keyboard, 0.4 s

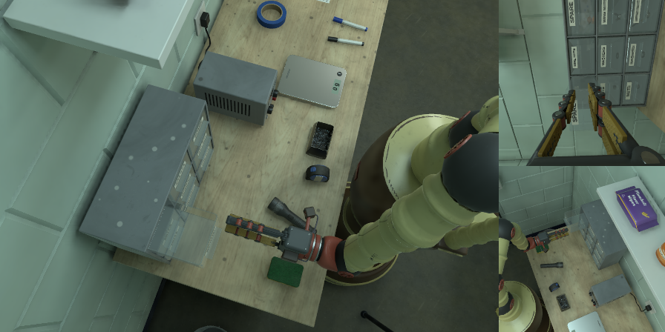R -14 862 168, -96 1 29, 1 100 0, 26. Camera 1114, 2 94 34, 100 -2 0

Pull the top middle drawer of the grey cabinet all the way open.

> a32 w70
